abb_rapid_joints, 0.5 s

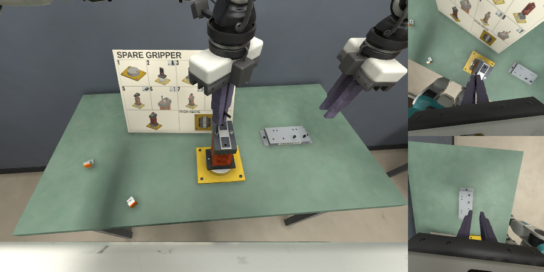R joints 100 60 -95 93 -85 94 -57, 482 -350 1011, 0 0 -100, -100 0 0, 22. L joints 110 6 -96 88 -71 87 -58, 414 -36 1055, 1 1 -100, 67 -74 0, 4. Torso joints 398. Base. Head 0 54. Camera 143 0 1357, 58 0 -81, 0 -100 0
T_ROB_R: MoveAbsJ [99.7,59.7,-94.7,93.3,-85.0,93.6,-56.6], vmax, fine, tool0;
T_ROB_R: g_MoveTo 21.6;
T_ROB_L: MoveAbsJ [109.6,5.9,-96.5,88.0,-70.9,87.1,-57.7], vmax, fine, tool0;
T_ROB_L: g_MoveTo 4.4;
Set_torso [398.2];
Set_base [0.0,0.0,0.0];
Set_head [0.1,54.4];

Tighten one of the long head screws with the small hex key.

T_ROB_R: MoveAbsJ [99.6,59.7,-94.7,93.2,-85.0,93.5,-56.6], vmax, fine, tool0;
T_ROB_L: MoveAbsJ [105.4,7.4,-91.9,89.0,-75.0,90.1,-117.0], vmax, fine, tool0;
T_ROB_L: g_MoveTo 0.0;
Set_torso [399.0];
Set_base [0.0,0.1,0.0];
Set_head [0.1,54.3];
